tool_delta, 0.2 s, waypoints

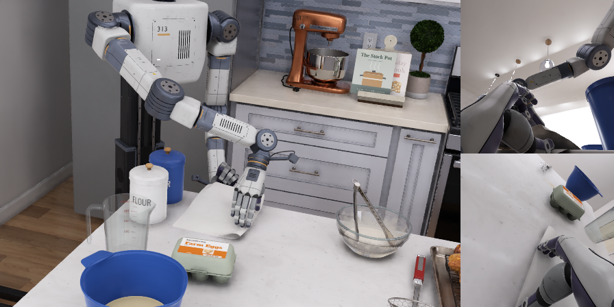R 122 783 1539, -1 100 -1, -31 -1 -95, 96, tips 15 -12 123, 21 106 124, 4 107 125, -13 107 122, -28 104 102. L 12 759 1731, -21 -18 -96, -39 92 -9, 45, tips 15 -5 124, 15 -88 125, 6 -43 75, -10 -40 66, -22 -39 59. Base. Camera 797, 3 36 93, 100 -7 0

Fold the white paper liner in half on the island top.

R500531500502501501500t500500500i500500500m500500501r500500500 L503481443499501500501t501500500i500500500m500499499r500500500l500499499 B500500500
